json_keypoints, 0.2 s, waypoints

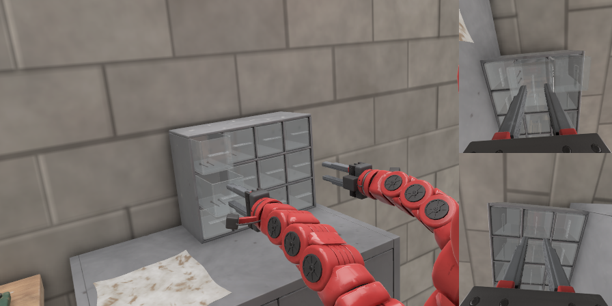R 763 -194 156, 100 0 0, 0 0 -100, 27. L 771 96 156, 100 0 0, 0 0 100, 32. Camera 30 454 443, 88 -43 -21, -46 -88 -10
{"right": {"points": [643.2, -193.8, 155.9, 763.3, -193.9, 179.1, 763.2, -193.9, 132.1]}, "left": {"points": [650.8, 96.3, 156.2, 770.8, 96.4, 182.1, 770.8, 96.2, 130.4]}}

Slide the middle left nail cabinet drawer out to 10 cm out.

{"right": {"points": [643.5, -194.6, 155.7, 763.5, -195.0, 179.3, 763.6, -194.7, 132.3]}, "left": {"points": [647.2, 95.5, 155.8, 767.3, 95.5, 181.1, 767.1, 95.5, 129.4]}}
